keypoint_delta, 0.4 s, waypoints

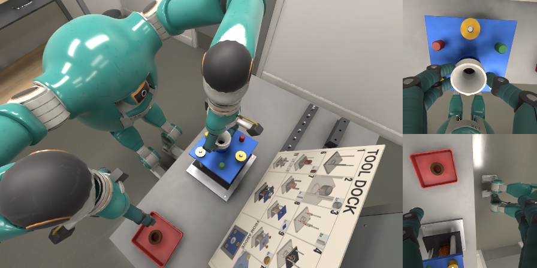R -189 407 64, -13 99 11, -78 -17 61, 126, tips 0 -76 145, 12 74 146, -12 74 147. L 27 428 211, 0 100 0, -61 0 -79, 39, tips 0 28 145, 12 -28 147, -12 -28 146. Base. Camera 634, -5 88 47, 100 6 0

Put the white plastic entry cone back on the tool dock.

R499500501502499498502501498t500500500i500500500m500500500 L500518500508499511492500489t500473489i500522493m500521493 B500500500
